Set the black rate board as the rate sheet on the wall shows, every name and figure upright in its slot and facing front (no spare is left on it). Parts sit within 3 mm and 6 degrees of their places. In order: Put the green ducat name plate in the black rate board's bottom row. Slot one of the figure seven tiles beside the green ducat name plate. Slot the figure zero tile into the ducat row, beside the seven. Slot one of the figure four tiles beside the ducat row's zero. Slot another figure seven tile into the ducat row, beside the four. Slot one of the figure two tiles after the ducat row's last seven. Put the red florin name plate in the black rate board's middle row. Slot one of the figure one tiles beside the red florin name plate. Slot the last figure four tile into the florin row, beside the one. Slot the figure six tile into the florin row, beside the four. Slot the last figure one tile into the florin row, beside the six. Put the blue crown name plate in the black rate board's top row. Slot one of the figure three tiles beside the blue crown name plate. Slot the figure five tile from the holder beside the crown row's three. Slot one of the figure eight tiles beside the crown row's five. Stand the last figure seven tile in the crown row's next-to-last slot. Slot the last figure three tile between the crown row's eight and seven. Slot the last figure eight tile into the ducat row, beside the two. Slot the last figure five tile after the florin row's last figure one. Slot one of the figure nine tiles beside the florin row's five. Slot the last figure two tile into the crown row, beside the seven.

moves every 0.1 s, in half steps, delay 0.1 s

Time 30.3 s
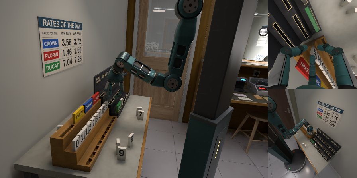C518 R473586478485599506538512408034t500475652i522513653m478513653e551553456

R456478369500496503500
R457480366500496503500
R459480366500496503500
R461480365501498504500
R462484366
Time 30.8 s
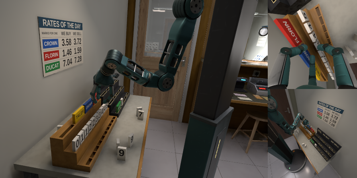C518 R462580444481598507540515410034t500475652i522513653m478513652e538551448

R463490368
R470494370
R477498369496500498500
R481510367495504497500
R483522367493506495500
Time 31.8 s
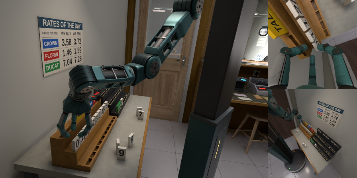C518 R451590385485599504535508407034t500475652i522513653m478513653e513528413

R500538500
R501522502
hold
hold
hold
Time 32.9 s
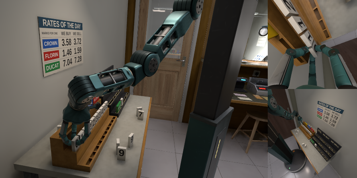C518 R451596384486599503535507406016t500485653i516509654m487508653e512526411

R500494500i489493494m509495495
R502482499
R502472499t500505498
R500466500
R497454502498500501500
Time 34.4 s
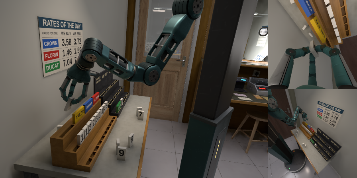C518 R439568417463593496533509406011t500488650i516509652m490506650e519541433

R535488631504504502500
R541490628504504499500
R545494630503504498500
R548498631502504496500
R550498629
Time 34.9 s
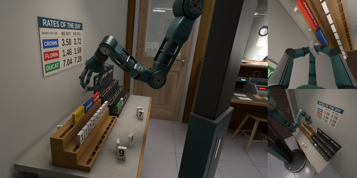C518 R448565451462592499529511405011t500488650i516509652m490506649e530549448

R552498625502502496500
R552500620502502493500
R551506618502502490500
R551516618504500489500
R555526617504498486500
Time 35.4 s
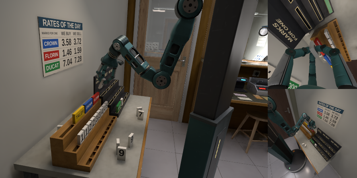C518 R462565484467594500528510405011t500488650i516509652m490505649e538552458

R560532616505498483500
R563540611503498482500
R565548607503496482500
R564560602502496483500
R562574597502496483500
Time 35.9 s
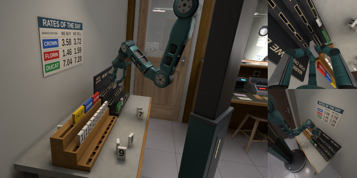C518 R478575514480598502532508406011t500488650i516509652m491505649e543552465

R552586581502498486500
R537596560501498489500
R522590537
R507568515502500496500
R498542501502500499500
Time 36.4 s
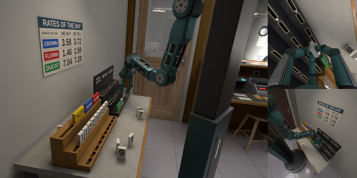C518 R490596532491600501535504407011t500488650i516509652m491505649e545552468

hold
Rt500501500i492495496m502499499
hold
hold
R496512498503502498500t500501500
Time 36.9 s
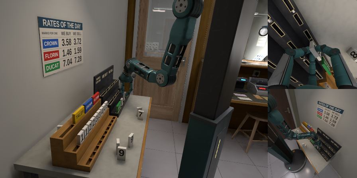C518 R490602533492600501535504407011t500488650i516509653m490506649e546552468

R492524496507504497500
R492524496
R495516497503500498500
R497514500
R498516501500500500500
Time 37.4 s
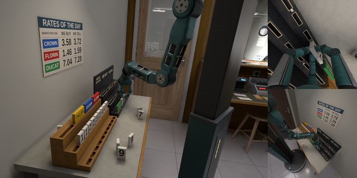C518 R489606532494600505534507406012t500488651i516509653m490506649e545552467

R498518501501500504500m502499499
R497518500501500507500
R499512498
hold
Rt500502499i491495496m503498499
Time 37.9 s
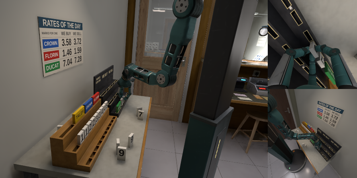C518 R488610532491599506534508406012t500488651i516509652m490506650e546552466

Ri489494495m504498498
Rt500503499m505497498
Rt500499499i493496496m501500499
Rt500492501i500500499m493504502
R500500500t500488502i505503500m489507503
R498494501t500488503i506503501m488507503
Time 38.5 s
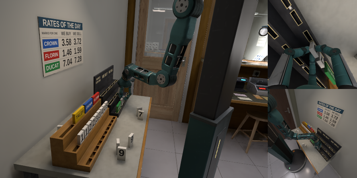C518 R488610532491599505534508406017t500483651i516510652m487507650e546552466

R497474500
R496456495t500498500
R494450479m499500500
R489452458498500501500
R477456426
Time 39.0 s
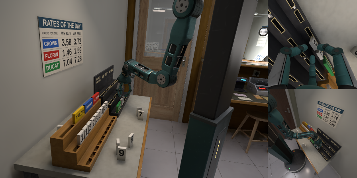C518 R487601530491599505534508406034t500475652i522513653m478513653e546552466

R466462397497498502500
R458466377497498502500
R455468370497500502500
R452470369498500504500
R452472369495498504500
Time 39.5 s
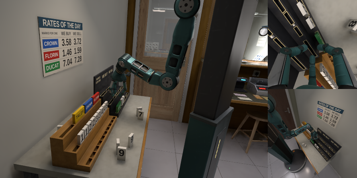C518 R477591501488599504534508406034t500475652i522513653m478513653e549553459

R453478371495498504500
R456484374
R463496386
R469506404
R478524438
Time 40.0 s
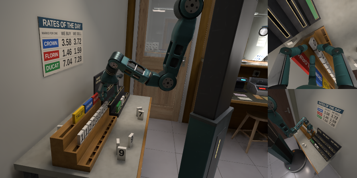C518 R467588470486599503535508407034t500475652i522513653m478513653e544553455

R487538472
R495540491
R500534497
R503522500
hold
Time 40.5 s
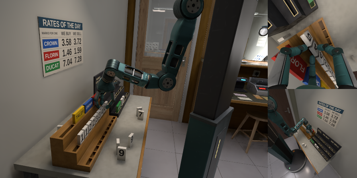C518 R465596463487599502535507407034t500475652i522513653m478513653e543552453

hold
hold
Rt500505500i495497500m505497500
Rt500511500i490494500m510494500
Rt500511501i489494500m511494500
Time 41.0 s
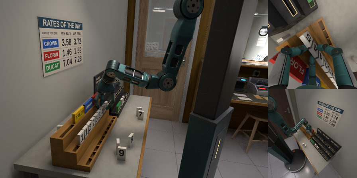C518 R465597463486599502535507407029t500478652i520511653m480512653e543552454

Rt500502499i496498498m503498498
Rt500503497i493496495m506497496
Rt500506496i488493493m509495494
R499494498
R497484500m508495496
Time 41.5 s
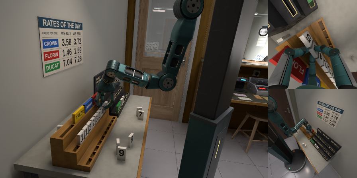C518 R465597463486599502535507407014t500485651i515509652m488507651e543552454

R497472500
R497464500
R497450500t500504498
R499432498498500501500
R501412504
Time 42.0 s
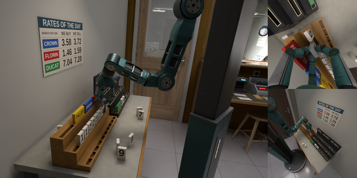C518 R464587463486599502535507407013t500487651i515509653m489506650e541552453

R504396512497500500500
R508402527
R513426546
R521458571501500494500
R532488597502500493500
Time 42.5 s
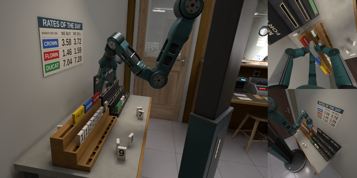C518 R466565470486599501535506406012t500487650i515509653m489506650e532550454

R537510617502500493500
R537524624
R536532622503500495500
R537540619505500496500
R537544619506500495500
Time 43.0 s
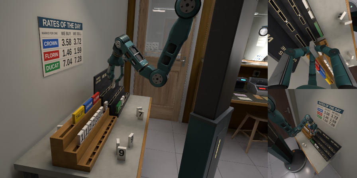C518 R476569500491600502535505407012t500487650i515509653m489506650e536551463

R537544616506500495500
R537542619506500495500
R536542622505500496500
R533546615505500496500
R527554591502500496500
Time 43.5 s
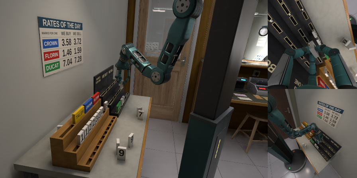C518 R486580532496600505536506407012t500487650i515509653m490506650e539550471

R522570562498500497500
R513586533494500499500
R507586512496500501500
R503566500496500501500
R499540496
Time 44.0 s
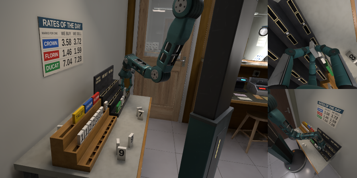C518 R490599543498600501536502407012t500487650i515509653m490506650e540549476

hold
R499504498
hold
hold
R500508497503502498500
R500516497506502495500
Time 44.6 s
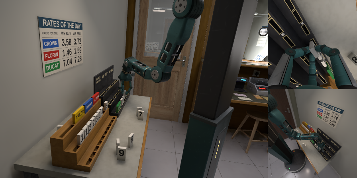C518 R490602543497600500536501407012t500487650i515509653m490506650e540549476

R500520497
R500516500
R500514500
R500514500501500502500
R500518500501500504500
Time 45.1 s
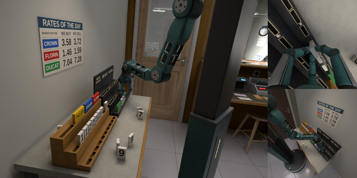C518 R490607543500600503535503406012t500487650i515509653m490506650e540550475

R500520500501500507500
R498512501
hold
R500504500
hold
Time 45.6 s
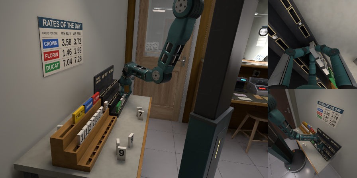C518 R490610543496600504535505406012t500487650i515509653m490506650e541550474

Rm505497497
R502502499t500499500i493496496m501499499
Rt500493501i500500498m494503501
R500500497t500489502i506503499m489506502
R499494498t500489502i506504500m489506503
R499474498m491505502
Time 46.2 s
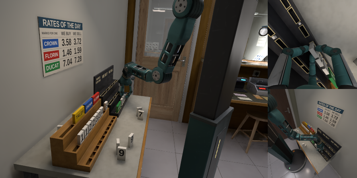C518 R490610543496600503535505406025t500479652i518510651m483510651e541550474

R499456496500502500500t500498501m497502501
R506456482500506500500
R515466465502512499500
R530478438502520499500
R541488413499530498500
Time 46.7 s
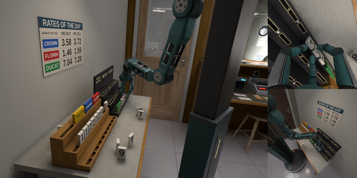C518 R492601538496600505529506404034t500475653i522513652m478513653e543551471

R550496393499536498500
R554500385500540497500
R557504383500540497500
R558506384500540497500
R559510381499540498500
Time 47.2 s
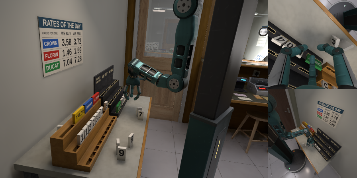C518 R505600509499600506497506400034t500475653i522513652m478513653e558554454

R556512384499540498500
R548512397499536498500
R539512415499530498500
R526518446499520498500
R514524473499512498500
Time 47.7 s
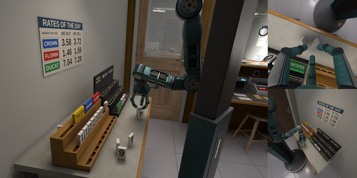C518 R518602483501600508466508406034t500475653i522513652m478513653e575552452

R505518491
R502508496
hold
R499500498499500498500
hold
R500500500
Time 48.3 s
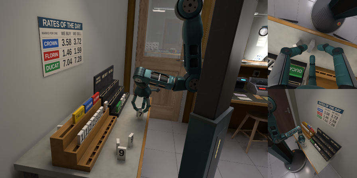C518 R519605481502600507463507407034t500475653i522513652m478513653e577551453

R500502500
R498518501
R497532502500502500500
R497532502
R498524501
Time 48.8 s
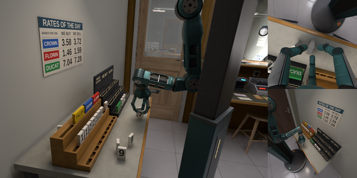C518 R519609482503600507463507408034t500475653i522513652m478513653e576551453

hold
R500504500
hold
hold
Rt500504500i498499501m503499500
Rt500510499i493496500m507496500
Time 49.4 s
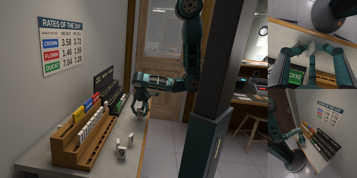C518 R519612482503600507462507408034t500475653i522513652m478513653e576552453

Rt500512500i490494500m511494500
Rt500506500i490494500m510494500
Rt500501499i499499499m501499499
Rt500505497i497498497m503498497
Rt500510495i494496495m506496495
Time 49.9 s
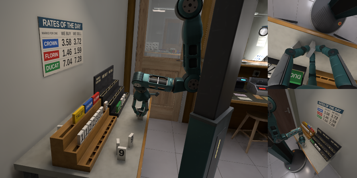C518 R519612482503600507462507408017t500482653i515508653m486508653e576552453

Rt500511495i491494495m509494495
R500498500i492495496m508495496
R498484501i491495495m509495495
R496470501498504504500t500510496
R487466503494516512500
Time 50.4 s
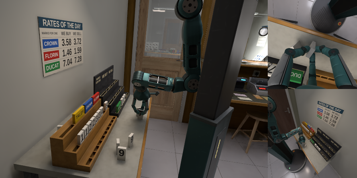C518 R519610482503600506462507408014t500483653i512507651m488507651e576552453

R481470505492532522500
R473472514488552533500
R469474522484566541500
R473478534484576544500
R481484543485582542500
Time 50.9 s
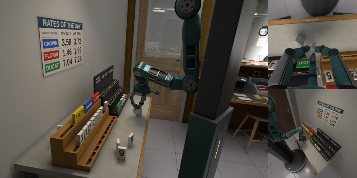C518 R512602485477597500429484431013t500483653i511507650m489507651e574552449

R489492550486584540500
R494498553483586537500
R497500557483586534500
R495500558482588532500
R493502559481588531500
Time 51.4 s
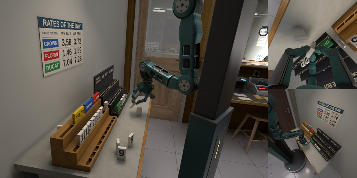C518 R508600499451585517414450501012t500483653i511507650m489507650e569552444

R493504559480588529500
R493504559477588526500
R492504557475588523500
R491502559472588522500
R489502557471586521500
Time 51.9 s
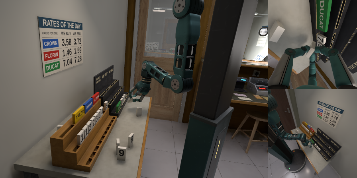C518 R506601515454579540457441568012t500483653i511506650m489506650e562553448

R491500559467586519500
R491496559465586517500
R493496562463586517500
R496498562463586517500
R494496563463586517500
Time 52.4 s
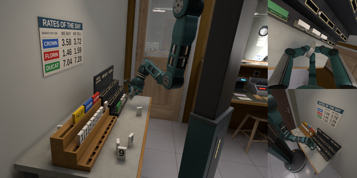C518 R504601531474587542531466589012t500483653i511506650m489506650e554553461

R490494564461586516500
R487494564460584517500
R486494562461584518500
R485496558461584518500
R483498552461582518500
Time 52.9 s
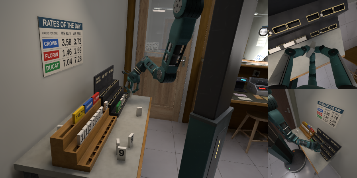C518 R502600547487596524589501546012t500483653i511506650m489506650e548550478

R481502546461576518500
R480506539467566516500
R486510527477546513500
R493514513488528507500
R497510505495512504500
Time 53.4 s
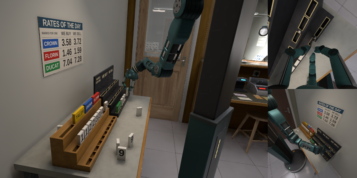C518 R497602557481598503597519488012t500482653i511506650m489506650e546546489

hold
hold
hold
R500506497503500507500
R500510497506500513500
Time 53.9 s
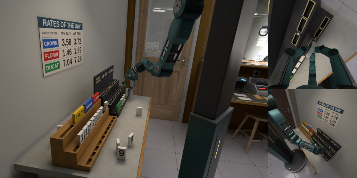C518 R497603557480598503597520485012t500482653i511506650m489506650e546546490

R502512499503500510500
R500508500
R498510501
R497514500
R497516500
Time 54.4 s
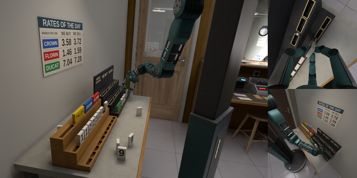C518 R497606557474596505595526485012t500482653i511506650m489506650e547546488

R497514502
R496516501501500502500
R494518499501500504500
R497514500501500504500
hold
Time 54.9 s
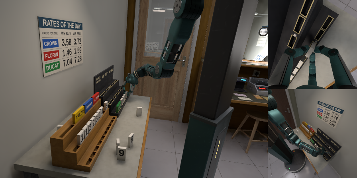C518 R496610557472596505595528485012t500482654i511506650m489506650e547546489

hold
Ri495497497
R500500500t500507496i498499499m502499499
R499498498t500499498i506503502m495503502
R497492500t500494499i511506503m489506503
R499474498t500494499i511507503m488507503
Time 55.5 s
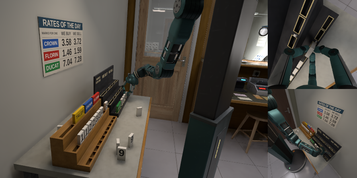C518 R496610557472596505595528485016t500480653i513507650m488507650e547546489

R500454497t500495500i508505502
R497438493504494499500i503502500m497502500
R490430485512488498500
R474418464526476494500
R457408443538462490500
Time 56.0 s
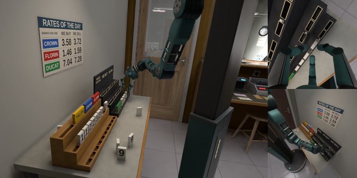C518 R494596555472596510596528493034t500475652i522513652m478513652e547547486

R438406426547452488500
R429408418552448489500
R428414414556444486500
R430418415557442485500
R428422419560442485500
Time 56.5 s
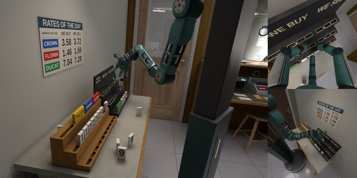C518 R478572536472587541589508545034t500475652i522513652m478513652e545551473

R423424420561440487500
R417436418562440488500
R415448419565438492500
R421460420566436493500
R429468424566434493500
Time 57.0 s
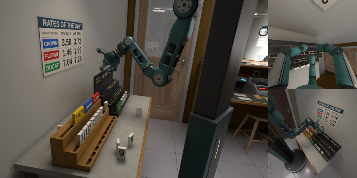C518 R456554515450559564553462576034t500475652i522513652m478513652e541551466

R438480429566434493500
R445488431568432492500
R458498431567432490500
R468508431566432486500
R481514431566432483500
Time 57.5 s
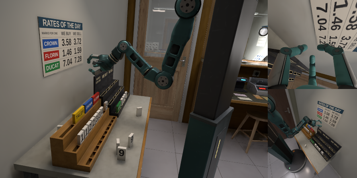C518 R441549496418529550505417556034t500475652i522513652m478513652e543552460

R492518429565432482500
R505520429565432479500
R515522429564434474500
R524524427562434471500
R528528426562434468500
